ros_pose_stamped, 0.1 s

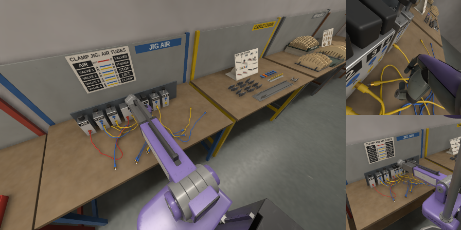R 694 -184 79, 8 11 -99, -22 -97 -12, 11, tips 17 27 103, 17 69 105, 6 36 87, -9 31 79, -18 32 70. Base. Camera 17 118 838, 51 -45 -73, -66 -75 0
pose: {position: {x: 0.6941, y: -0.1839, z: 0.0791}, orientation: {x: -0.991, y: 0.113, z: -0.035, w: 0.058}}
gripper: {position: 0.0110}
thumb: {thumb_x: 0.0168, thumb_y: 0.0268, thumb_z: 0.1035}
index: {index_x: 0.0173, index_y: 0.0692, index_z: 0.1051}
middle: {middle_x: 0.0062, middle_y: 0.0364, middle_z: 0.0866}
ring: {ring_x: -0.0088, ring_y: 0.0312, ring_z: 0.0786}
little: {little_x: -0.0182, little_y: 0.0321, little_z: 0.0703}
base: {forward: 0.0000, left: 0.0000, turn_left: 0.000}

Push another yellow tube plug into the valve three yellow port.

pose: {position: {x: 0.6821, y: -0.1851, z: 0.0740}, orientation: {x: -0.994, y: 0.100, z: -0.031, w: 0.002}}
gripper: {position: 0.0111}
thumb: {thumb_x: 0.0167, thumb_y: 0.0267, thumb_z: 0.1035}
index: {index_x: 0.0179, index_y: 0.0691, index_z: 0.1054}
middle: {middle_x: 0.0064, middle_y: 0.0364, middle_z: 0.0863}
ring: {ring_x: -0.0092, ring_y: 0.0312, ring_z: 0.0773}
little: {little_x: -0.0178, little_y: 0.0326, little_z: 0.0705}
base: {forward: -0.0001, left: 0.0000, turn_left: 0.000}
